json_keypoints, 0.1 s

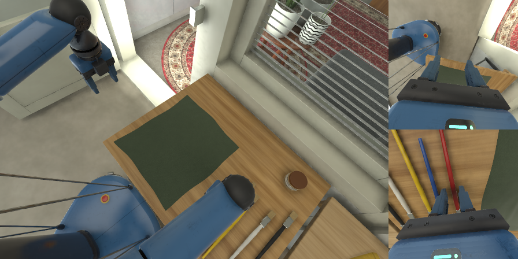R 434 -239 28, 0 0 -100, -9 100 0, 29. L 374 259 161, 0 0 -100, 100 9 0, 60. Base. Camera 293 -200 679, 35 27 -90, 76 -65 9
{"right": {"points": [433.7, -239.3, 147.6, 436.2, -263.7, 27.7, 431.7, -215.2, 27.6]}, "left": {"points": [374.7, 259.1, 280.7, 414.3, 262.9, 160.6, 334.7, 255.7, 160.8]}, "base": [0.0, 0.0, 0.000]}

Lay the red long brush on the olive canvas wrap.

{"right": {"points": [434.7, -239.8, 145.0, 437.1, -264.1, 25.0, 432.4, -215.6, 25.0]}, "left": {"points": [374.6, 259.3, 280.6, 414.2, 263.1, 160.6, 334.6, 255.7, 160.7]}}
